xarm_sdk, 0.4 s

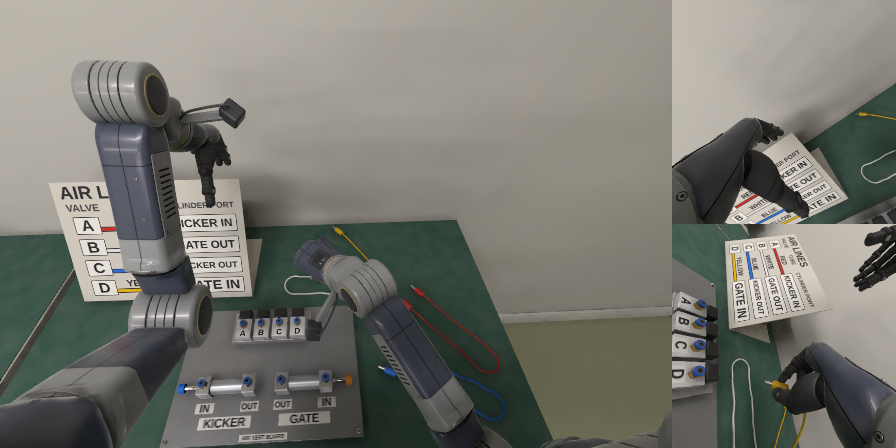R 491 23 133, 43 -6 -90, 60 76 23, 0, tips 16 36 124, 16 59 125, 6 45 63, -10 43 56, -22 42 51. L 560 194 343, 0 0 -100, -100 0 0, 96, tips 15 12 123, 21 -106 124, 4 -106 125, -13 -107 122, -28 -104 102. Base. Camera 113 -3 695, 68 -3 -74, -5 -100 0
right.set_servo_cartesian([491.4, 23.0, 133.3, 165.4, 21.1, 136.3])
right.set_gripper_position(3)
right.move_thumb(16.2, 36.5, 124.4)
right.move_index(15.7, 58.8, 125.2)
right.move_middle(6.4, 44.8, 62.5)
right.move_ring(-9.9, 43.3, 55.7)
right.move_little(-21.9, 41.8, 50.6)
left.set_servo_cartesian([559.7, 193.9, 343.3, 179.9, 0.0, -90.0])
left.set_gripper_position(850)
left.move_thumb(15.0, 12.0, 123.1)
left.move_index(21.1, -105.7, 124.2)
left.move_middle(4.0, -106.2, 125.3)
left.move_ring(-12.6, -106.9, 121.5)
left.move_little(-28.2, -104.4, 102.2)
base.move(0.0, 0.0, 0.0)

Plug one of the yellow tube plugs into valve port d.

right.set_servo_cartesian([460.5, 40.1, 137.5, 167.5, 31.9, 143.3])
right.set_gripper_position(0)
right.move_thumb(17.4, 51.2, 119.3)
right.move_index(18.1, 43.6, 119.4)
right.move_middle(6.3, 44.9, 62.5)
right.move_ring(-10.2, 42.8, 55.4)
right.move_little(-21.5, 41.8, 50.6)
left.set_servo_cartesian([559.7, 193.7, 343.3, 179.9, 0.1, -90.0])
base.move(0.1, 0.2, 0.0)
